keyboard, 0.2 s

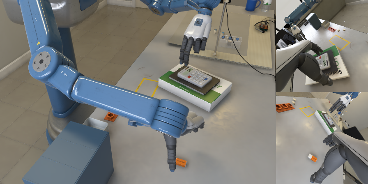R 134 684 554, 14 99 -5, 36 0 93, 136, tips 21 -22 171, 30 155 173, 5 156 174, -17 157 169, -40 153 142. L 253 625 1084, 1 100 0, 51 -1 86, 131, tips 21 10 176, 34 -143 178, 9 -142 178, -14 -57 93, -31 -56 84. Camera 1529, -1 62 78, 100 1 0

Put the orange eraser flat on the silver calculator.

L> a5 r1 w35 q7 z3 thumb 0 1 0 index 0 -2 0 middle 0 -2 0
